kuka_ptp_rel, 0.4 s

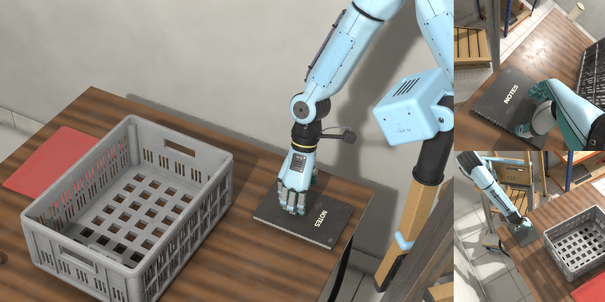R joints -23 38 26 128 10 22 -99, 475 245 790, 16 -27 -95, -70 65 -30, 71, tips 15 4 125, 21 90 126, 4 90 125, -13 91 121, -28 92 108. Torso joints 580. Camera -519 763 1935, 70 -22 -67, -29 -96 2

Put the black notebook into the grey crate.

PTP_REL {A1 -5.93, A2 0.73, A3 0.46, A4 0.96, A5 1.38, A6 -3.58, A7 4.43}
GRIP(71.5)
